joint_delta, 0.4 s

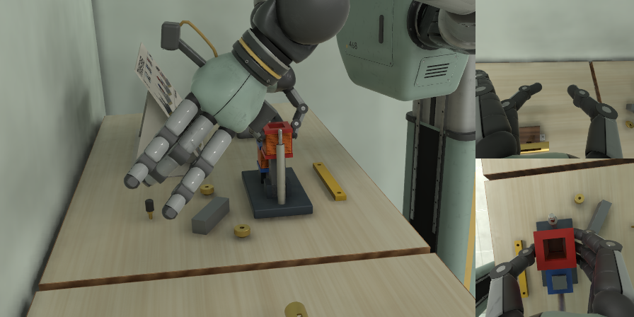R joints 117 14 -102 120 -52 5 -143, 414 111 158, 13 40 -91, 96 -29 1, 47, tips 0 -33 144, 23 32 147, 0 32 146, -23 32 146. L joints 114 54 -104 43 -62 28 159, 753 543 295, 67 -26 -70, -36 -93 1, 41, tips 0 30 144, 23 -101 130, 0 -29 146, -23 -102 130. Torso joints 706. Base. Camera 880 1139 517, -32 -88 -34, -93 36 -5

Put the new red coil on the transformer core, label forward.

R497498498500501496499485t500526492i500485497m500486497r500485497 L500500500501500500500501t500500500i500499499m500499500r500500500 B500500500
